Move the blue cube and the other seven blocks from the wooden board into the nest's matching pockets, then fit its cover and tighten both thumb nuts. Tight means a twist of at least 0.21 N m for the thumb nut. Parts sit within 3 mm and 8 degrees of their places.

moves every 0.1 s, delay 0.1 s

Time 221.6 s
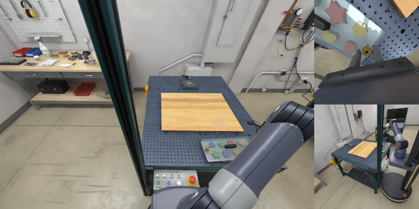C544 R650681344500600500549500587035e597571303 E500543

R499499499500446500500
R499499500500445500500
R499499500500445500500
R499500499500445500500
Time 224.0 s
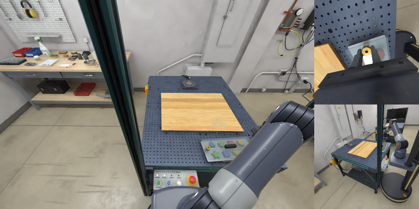C544 R650681344501600499494499400027e597571303 E500543

R499500499500556500500
R499500499500555500500
R499500499500555500490
R499500499500555500500
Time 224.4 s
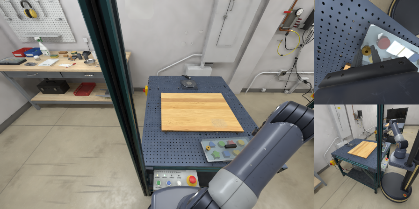C544 R650681344500600499422500438026e597571303 E500543

R499500499500555500500
R499500499500555500500
R499500499500556500500
R499500499500554500500
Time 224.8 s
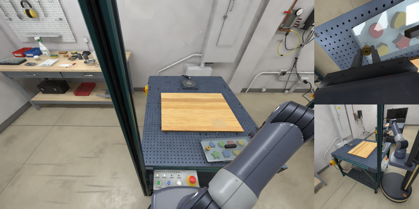C544 R650681344500600500401500516026e597571303 E500543

R499500499500555500500
R499500499500555500500
R499500499500555500500
R499500499500555500500
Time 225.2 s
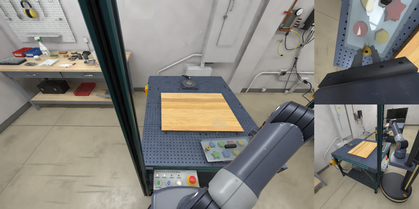C544 R650681344500600500445500584026e597571303 E500543

R499500499500555500500
R499500499500555500500
R499500500500554500500
R499500500500556500500
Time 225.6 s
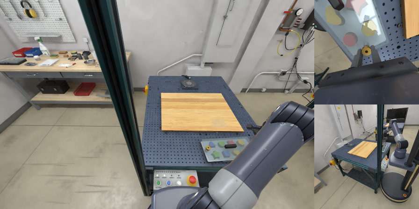C544 R650681343500600500525500597026e597571303 E500543

R499500500500555500500
R499500500500555500500
R499500500500554500500
R499500500500555500500
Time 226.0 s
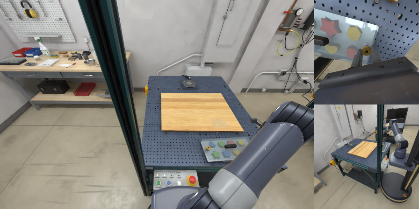C544 R650681344500600500588500547026e597571303 E500543

R499500500500556500500
R499500500500556500500
R499500500500556500500
R499500500500551500500
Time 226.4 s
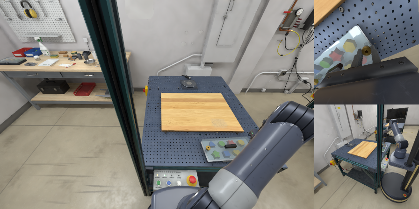C544 R650681344501600500594499466026e597571303 E500543

R499500500500532500500
hold
R499500500500502500500
hold
